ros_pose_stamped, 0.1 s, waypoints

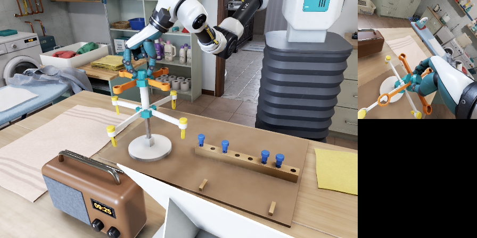R 525 -536 293, 1 -2 -100, 16 -99 2, 27, tips 13 24 124, 23 64 125, 6 70 125, -10 43 56, -22 42 51. Base. Camera 1230 -238 553, -84 -23 -49, -24 97 -4
pose: {position: {x: 0.5246, y: -0.5357, z: 0.2928}, orientation: {x: 0.997, y: 0.081, z: 0.002, w: 0.012}}
gripper: {position: 0.0275}
thumb: {thumb_x: 0.0132, thumb_y: 0.0244, thumb_z: 0.1238}
index: {index_x: 0.0234, index_y: 0.0640, index_z: 0.1250}
middle: {middle_x: 0.0060, middle_y: 0.0697, middle_z: 0.1251}
ring: {ring_x: -0.0099, ring_y: 0.0432, ring_z: 0.0556}
little: {little_x: -0.0219, little_y: 0.0421, little_z: 0.0511}
base: {forward: 0.0000, left: 0.0000, turn_left: 0.000}

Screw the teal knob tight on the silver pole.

pose: {position: {x: 0.5237, y: -0.5336, z: 0.2946}, orientation: {x: 0.997, y: 0.080, z: -0.002, w: 0.007}}
gripper: {position: 0.0147}
thumb: {thumb_x: 0.0132, thumb_y: 0.0234, thumb_z: 0.1238}
index: {index_x: 0.0235, index_y: 0.0651, index_z: 0.1250}
middle: {middle_x: 0.0059, middle_y: 0.0708, middle_z: 0.1252}
ring: {ring_x: -0.0100, ring_y: 0.0435, ring_z: 0.0553}
little: {little_x: -0.0212, little_y: 0.0412, little_z: 0.0508}
base: {forward: 0.0000, left: -0.0001, turn_left: 0.000}
